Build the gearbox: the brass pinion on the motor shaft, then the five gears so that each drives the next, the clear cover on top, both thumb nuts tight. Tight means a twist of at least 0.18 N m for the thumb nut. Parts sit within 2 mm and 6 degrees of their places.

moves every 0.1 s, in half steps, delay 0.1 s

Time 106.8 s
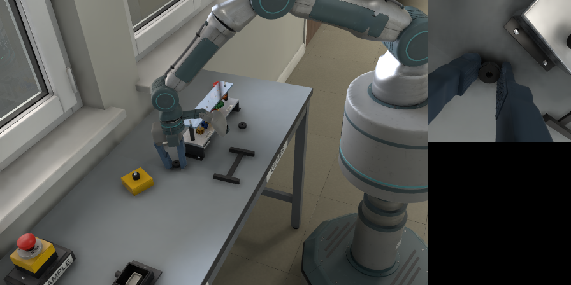C537 R461713504505600500600495499026e530586510

hold
R502498500500500500492
hold
hold
R502476500
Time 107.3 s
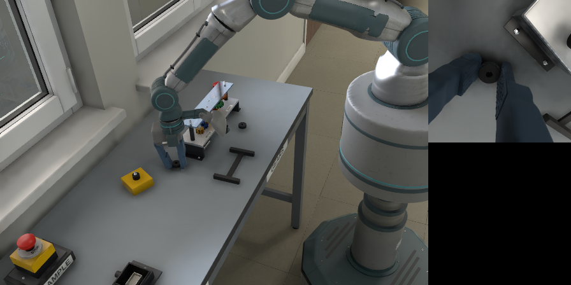C537 R461713504505600500600495499026e530586510

R502450500500494500500
R504420504500470500500
R506406506502442500500
R510392514502424500500
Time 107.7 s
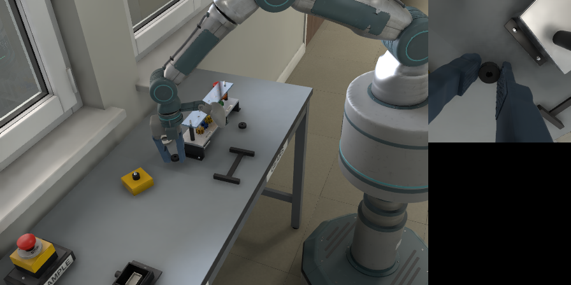C537 R461706504505600500600495503026e533580510

R517390524502416500500
R527398543502414498500
R536414559502414498500
R540448569500422498500
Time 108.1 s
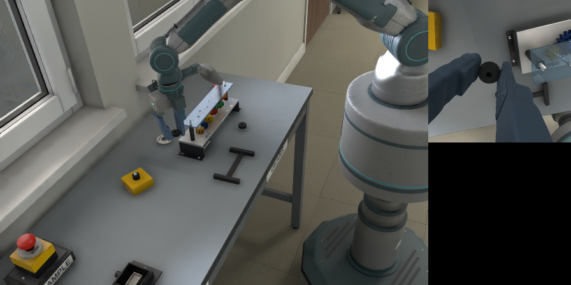C537 R464683509504600503578495562026e541565512

R542482569500432500500
R531512549502454500500
R517522524502476500500
R506518508502492500500
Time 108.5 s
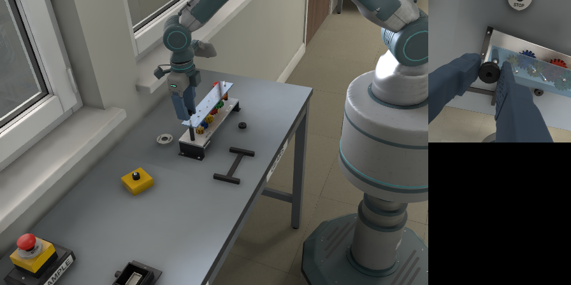C537 R472677522502600504540495591026e548557518

hold
hold
hold
hold
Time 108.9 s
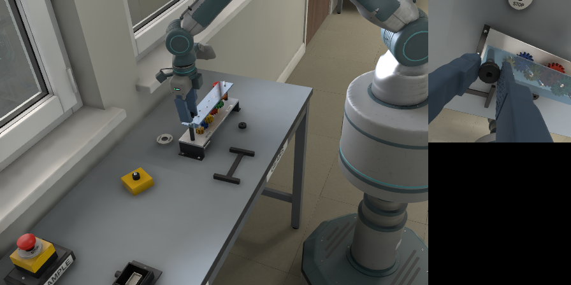C537 R472680523502600505537495593026e547558519

R502502498
R500504498500498500500
R500508500
R502508500
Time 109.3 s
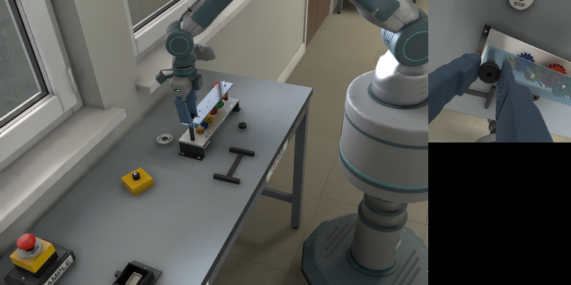C537 R472681523502600505536495593026e547558519

R504508500
R502508500
R502510500
R502508500
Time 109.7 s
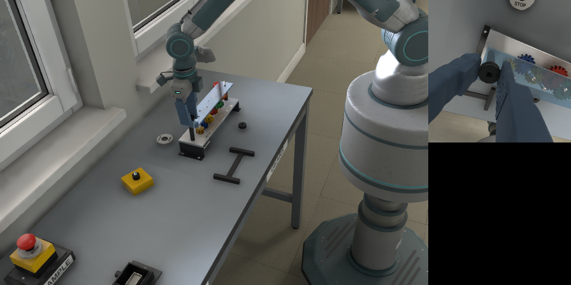C537 R472683523502600505536495593026e546559519

hold
hold
R508500496500548500490
R512498494498596500500
R514498490498618500500
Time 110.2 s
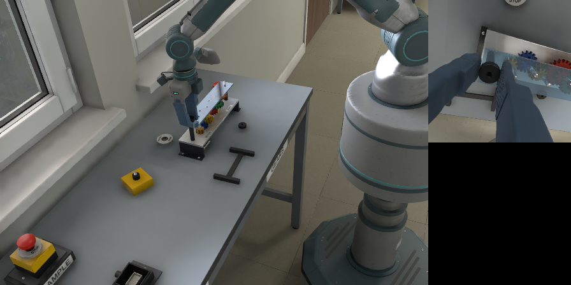C537 R472683523503600505547494588026e546560519

R512498488498618500500
R508498486498618500500
R506498486498618500500
R502498486498618502500
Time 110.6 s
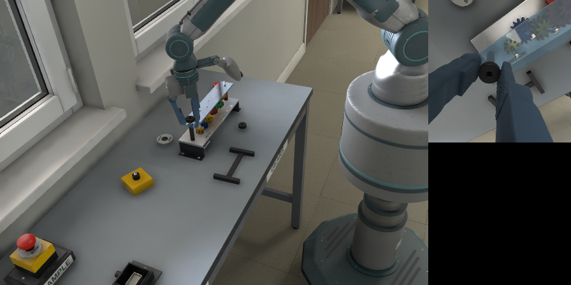C537 R474683521505600502597494522026e546560519

R500498486498618502500
R496498486498618502500
R494498488498616502500
R492498490498616502500
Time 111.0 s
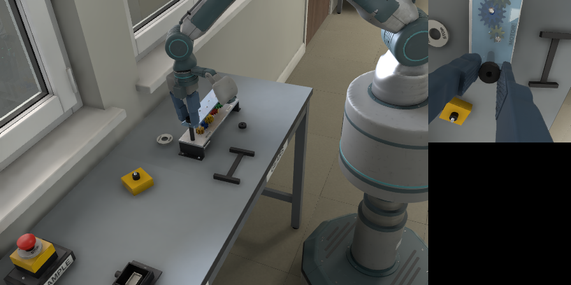C537 R473683517504600497574495433026e546560519

R490498492498616502500
R488498496498618502500
R488498498498618502500
R488496502500616502500
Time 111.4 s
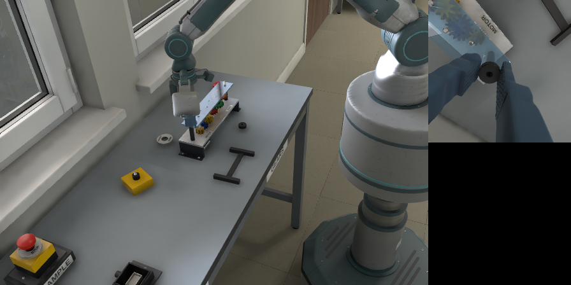C537 R471683516501600495497495400026e545560519

R488496504500616502500
R490496508500618502500
R492496510500618502500
R494496512500616502500
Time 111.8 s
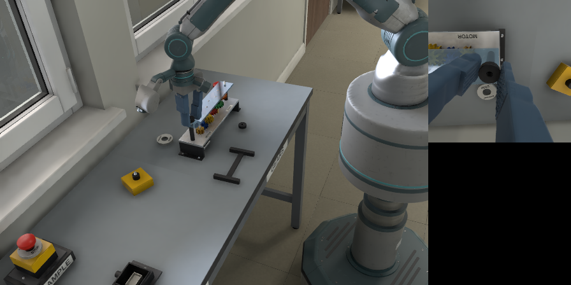C537 R468684517497600496423495437026e545560519

R496496514500616502500
R500496514502618502500
R502496514502618502500
R506496514502616502500
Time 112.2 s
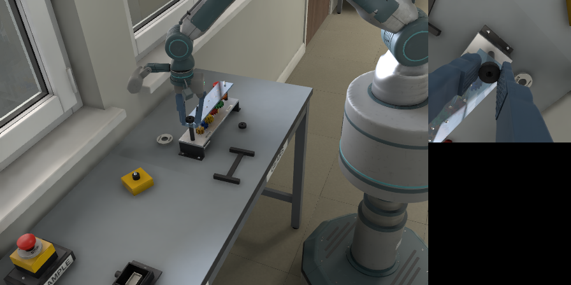C537 R467684520495600500400495506026e546560519

R508496512500616502500
R512496510500618500500
R512496508502610500500
R510496506502570500500
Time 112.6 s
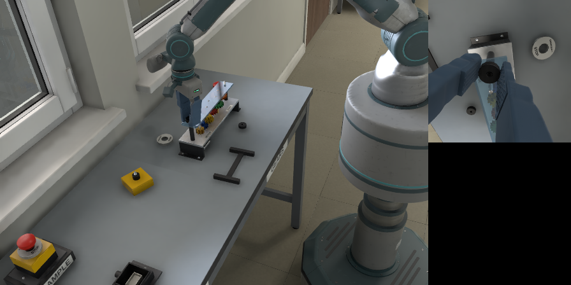C537 R469684522497600504447495585026e546559519

R506496502
hold
R504496500500500500500
hold
hold
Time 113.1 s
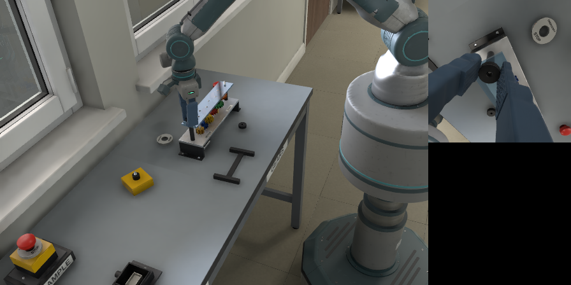C537 R469684523498600505466495594026e546559519

R502496500500500500510
R502496500500500500508
hold
hold
R504496500502500500500
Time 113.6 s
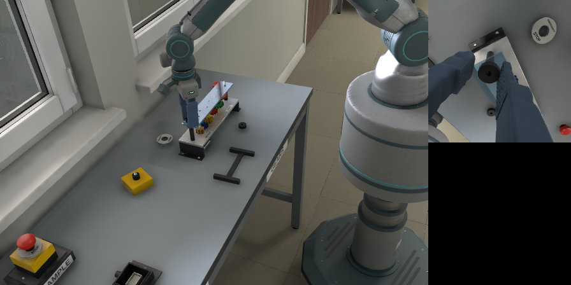C537 R469684523498600505466495594034e546560519

R502494502504498502500
R500492502506488502500
R496492500504448502500
R492494496502406502500
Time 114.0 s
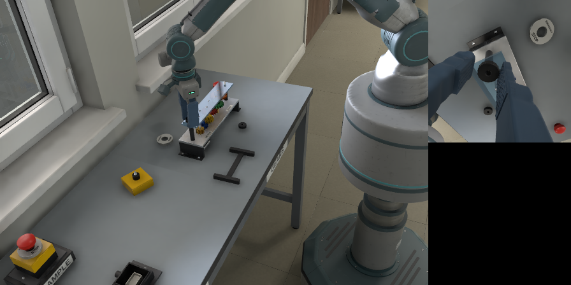C537 R469683523497600507459492591034e546559518

R490496492502384502500
R492496486500380500500
R496496482500378500500
R500496484500378500500
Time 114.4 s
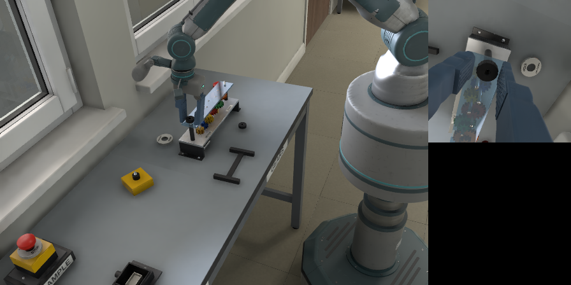C537 R467683521493600503405492531034e547559518

R506496484498380502500
R508496484498380500500
R512498486500380500500
R514498486500380500500
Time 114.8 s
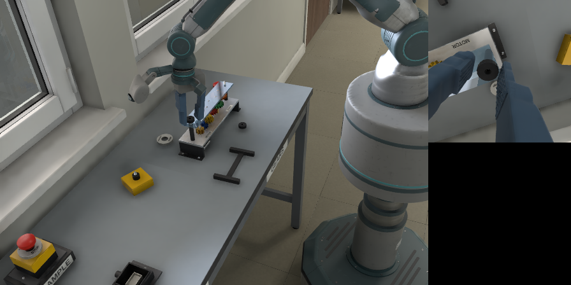C537 R467683518492600497410492457034e547558519

R516498490498380500500
R518496494498378498500
R520496497500378498500
R520498499500380500500
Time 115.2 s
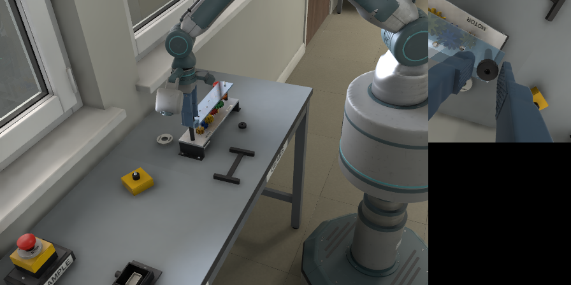C537 R470683515499600491487491401034e546559519

R520498503500380500500
R518498510502380498500
R516496512502380498500
R514498514500380498500
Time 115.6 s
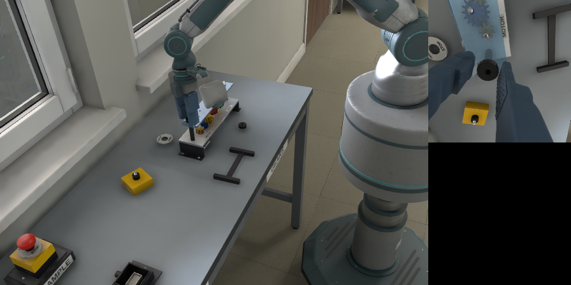C537 R473683517506600494567492427034e546560519

R510498516500380500500
R506498518502380500500
R502496516502380500500
R498496516502380500500
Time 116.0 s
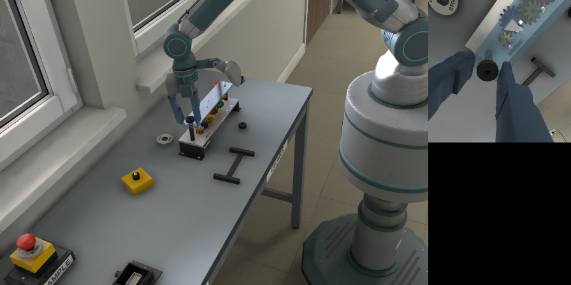C537 R475683519508600499599492494034e545560519

R494498516502380500500
R492498514502384500496
R492496508502398500500
R492496502502418500466
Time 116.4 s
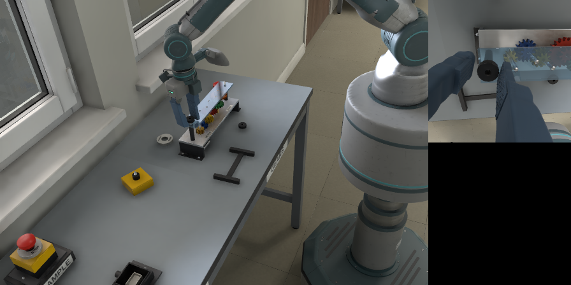C537 R473683523506600506562491578032e545560518

R496496500500452502500
hold
hold
hold
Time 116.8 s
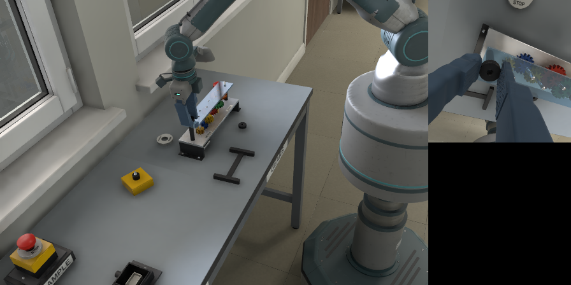C537 R472683523503600508536491593025e546560518

hold
R506496498500548500500
R512496494500596500500
R512496492500618500500
R510496490500618500500
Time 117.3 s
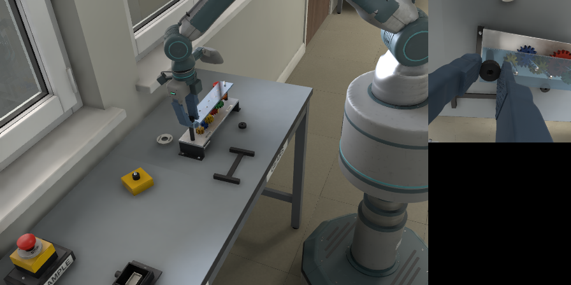C537 R473683522506600507564491576025e545560518

R508496488498618500500
R506496486498618500500
R502496486498618500500
R500496486498616502500
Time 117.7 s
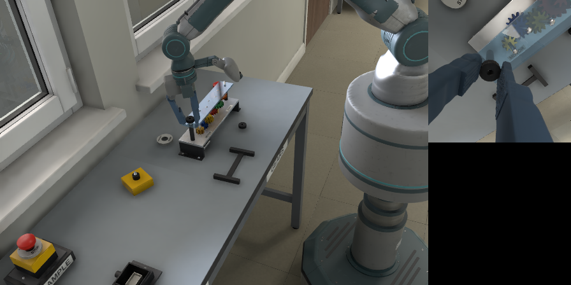C537 R474683520509600500600491501025e545561519

R498496488498616502500
R494496488498618502500
R492496490498618500500
R490496492498618502500
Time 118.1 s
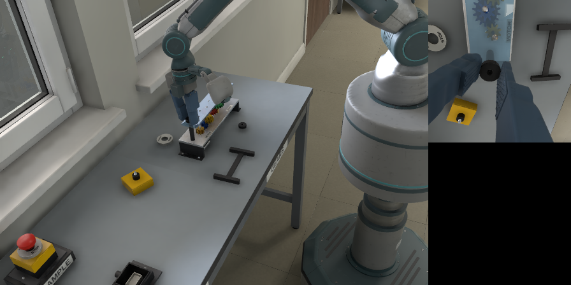C537 R473683517507600494574491433025e545560520

R490496496500616502500
R488496498498616502500
R488496502498618502500
R490496504500618502500
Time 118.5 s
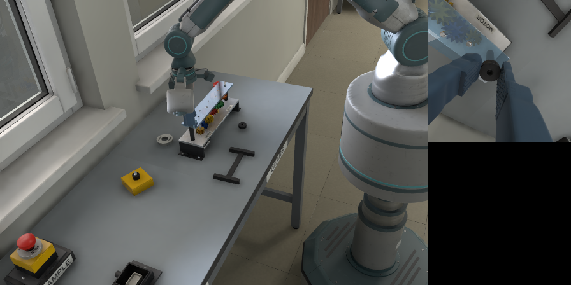C537 R471683516500600492498492400025e546559520

R490496506500616502500
R492496508500616502500
R494496510500618502500
R496496512500618502500
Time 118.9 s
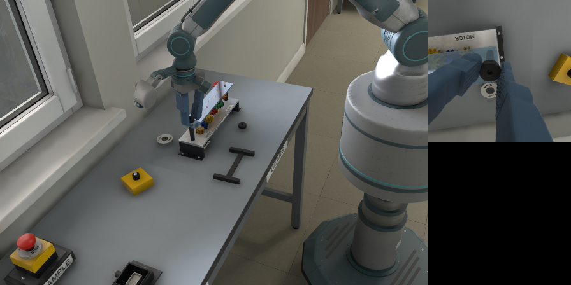C537 R468683518493600495417492445025e547558519

R500496512500618502500
R502496514500618502500
R506496512500618502500
R508496512500616502500
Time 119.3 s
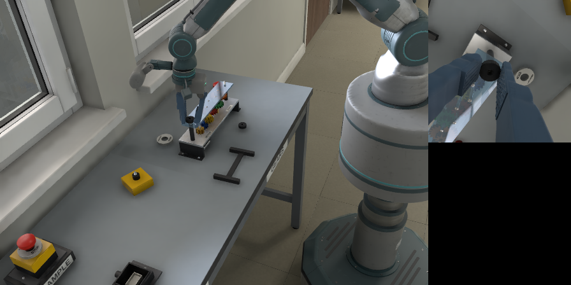C537 R468683521492600502404492527025e547558519

R510496510500616502500
R512496508500610500500
R508496504500572500500
R504496502
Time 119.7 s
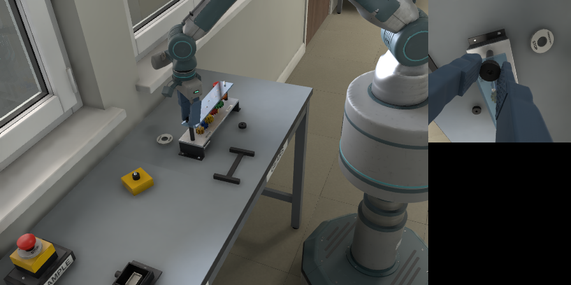C537 R469683523495600507447492584025e546559518

hold
hold
R502496500502500500510
R502496500502500500508
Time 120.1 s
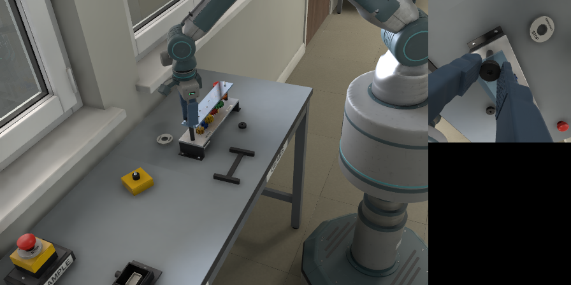C537 R470683523497600508466492594025e546559518

hold
hold
R502498500500498500500
R502498502500496500500
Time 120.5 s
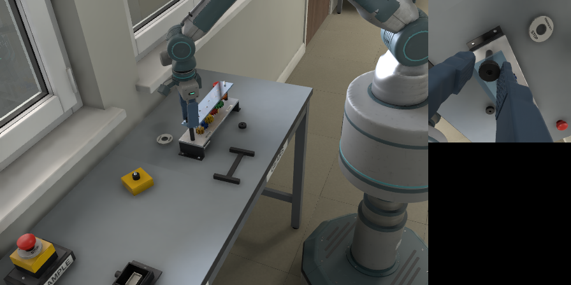C537 R470683523497600509466491594033e546559518

R498498502500470500500
R492496498500426500500
R490496492500392500500
R492496488500380500500
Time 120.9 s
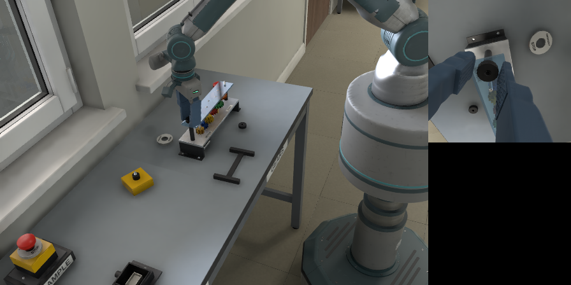C537 R468683523496600508444491582033e546559518

R496496486498378500500
R498496484498380502500
R502498484500380502500
R506496482500380500500
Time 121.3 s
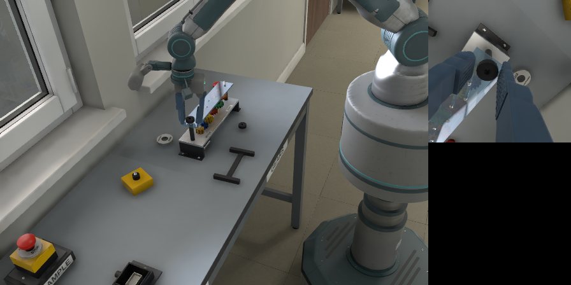C537 R467683520492600500400492499033e547559519

R510496484500380500500
R512496486498380500500
R516498490498378500500
R518498492500378498500
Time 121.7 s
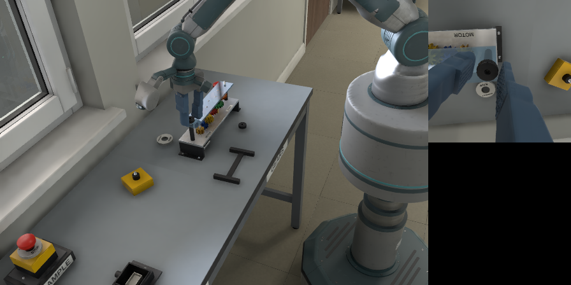C537 R468683516494600494437491423033e547559519

R520498495500380498500
R520496497500380500500
R520498503500380500500
R520498505500380498500
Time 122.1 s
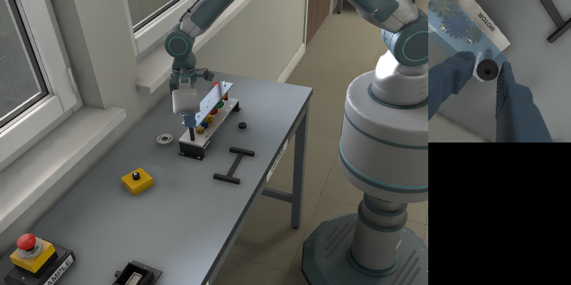C537 R471683515500600492508492401033e546559519

R518498510500380498500
R514498512502380498500
R510496516502380500500
R508496516502380500500
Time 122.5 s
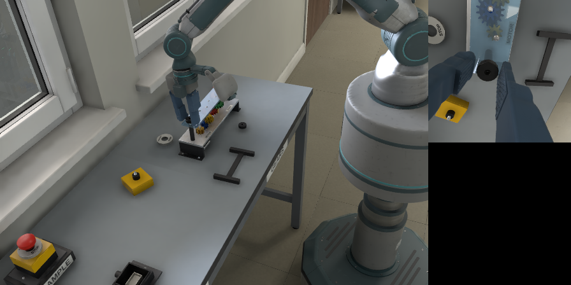C537 R474683518507600496587491452033e545560519

R504496518502380500500
R500498516502380500500
R496498516502380500500
R494498516502380500500
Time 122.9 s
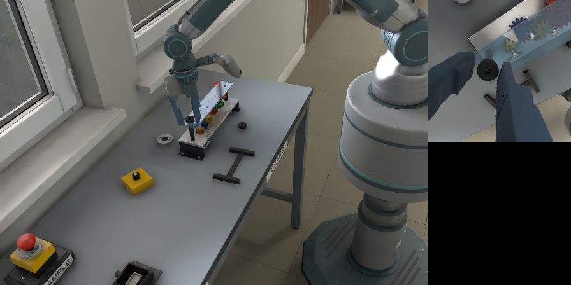C537 R475683521508600502596492526033e545560519

R492496512502390500497
R490496504502406500500
R492496500502436500467
R498498500500470500500
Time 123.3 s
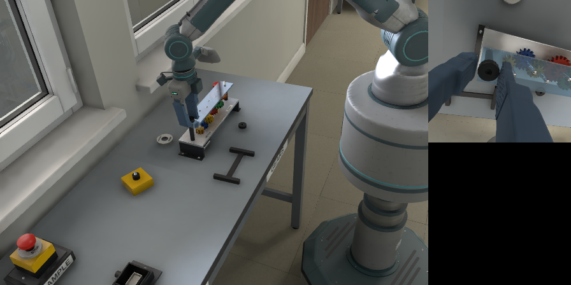C537 R472683523504600508543491590027e545560518

hold
R502498500500500502500
hold
hold
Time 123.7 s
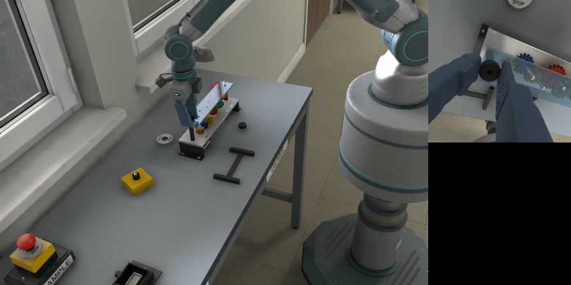C537 R472683523504600508536491593026e545560518

R508498498500548500500
R512498494498596500500
R512498490498618500500
R510498488498618500500
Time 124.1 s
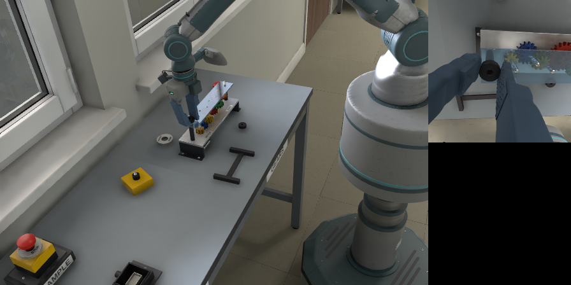C537 R473683522507600506572491569026e545560518

R508498488498616502500
R506498486498616502500
R502498486498618500500
R500498486498618500500
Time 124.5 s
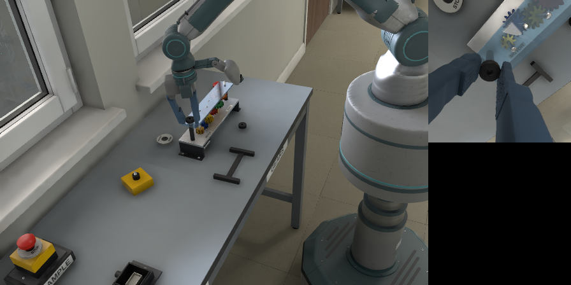C537 R474683520509600501600491501026e545561519

R496498488498618502500
R494498488498618502500
R492498490498616502500
R490498492498616502500
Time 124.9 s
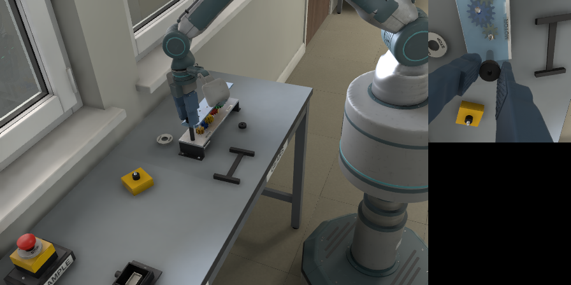C537 R473683517506600494566491425026e545560520

R488498496498618502500
R488498498498618502500
R488498502498616502500
R490498504500616502500
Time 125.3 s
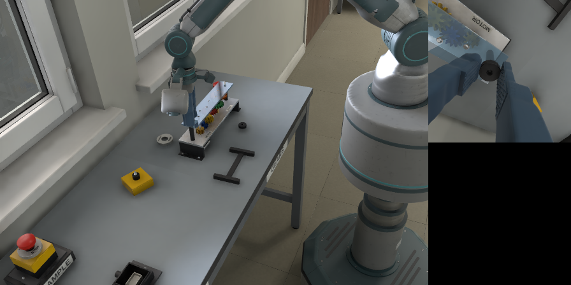C537 R470683516499600492487492401026e546559520

R490498508500618502500
R492496510500618502500
R494496512500616502500
R496498512500616502500
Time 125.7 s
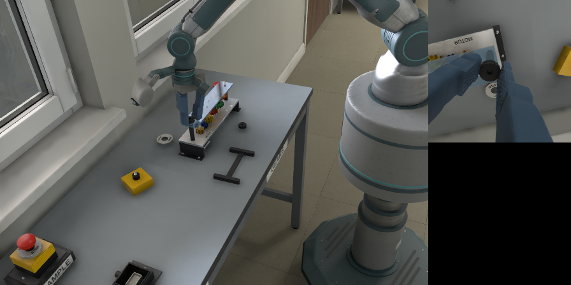C537 R468683518493600496412492454026e547559519

R500498514500618502500
R502498514500618502500
R506498512500618502500
R508498512500618502500
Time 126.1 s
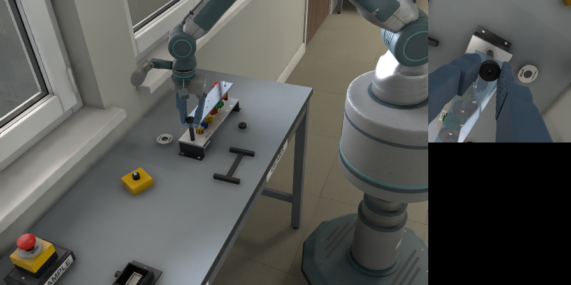C537 R468683521493600503407492536026e547558519

R512498510500618502500
R512498508502610500500
R510496504502570500500
hold
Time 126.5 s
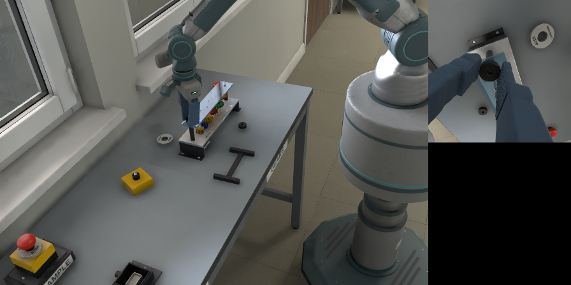C537 R469683523497600508462492592026e546559518

R502496500
hold
R502496500500500500510
R502496500500500500508
hold
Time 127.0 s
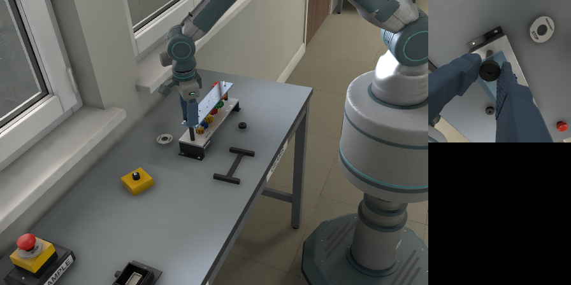C537 R470683523497600508466492594026e546559518

hold
hold
R502498502
R500498502500488500500
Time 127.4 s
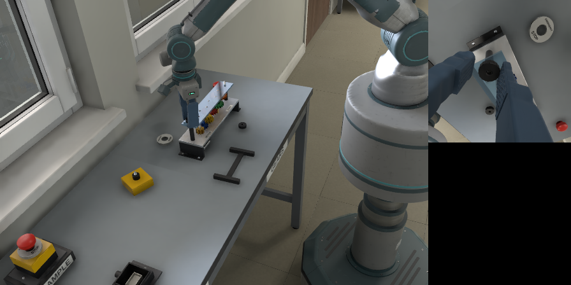C537 R469683523497600508466492593034e546559518

R496498500500448500500
R492496494500406500500
R490496490500384502500
R492496486500380502500
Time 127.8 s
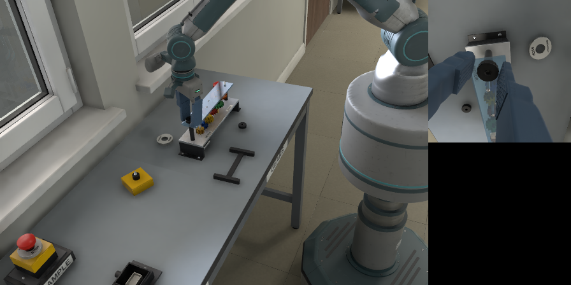C537 R468683522494600506428492568034e546559518

R496498484500380502500
R500496484500380500500
R504496484500378500500
R508496484500378500500
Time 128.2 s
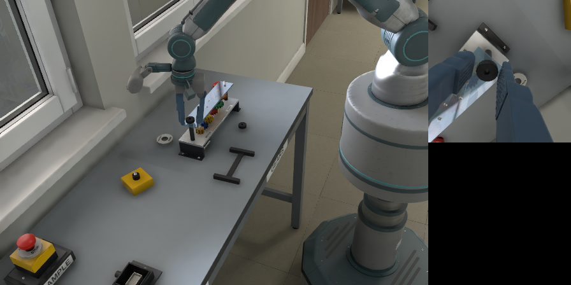C537 R467683519492600501400492499034e546559519

R512498484498380500500
R514498488498380500500
R518498492500380500500
R520496493500380500500
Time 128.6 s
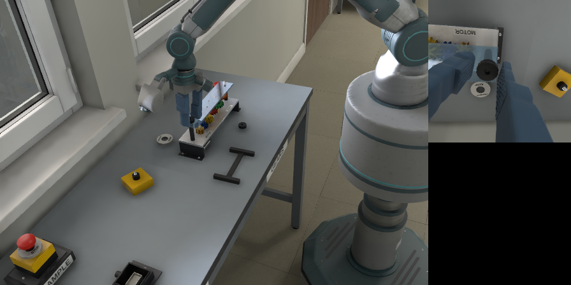C537 R468683516495600493446491416034e546559519

R520496495500380498500
R518496500500380498500
R520498503500378498500
R520498507500378498500
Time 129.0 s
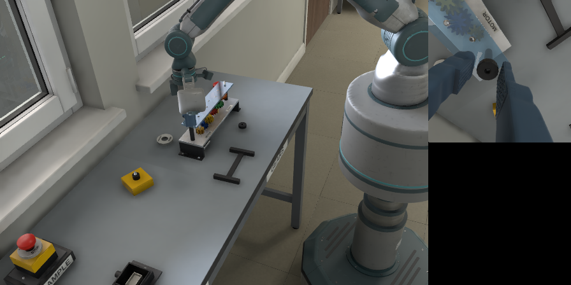C537 R471683515501600492519492402034e546559519

R516498512500380498500
R512498514502380500500
R510498516502380500500
R506496518502380500500
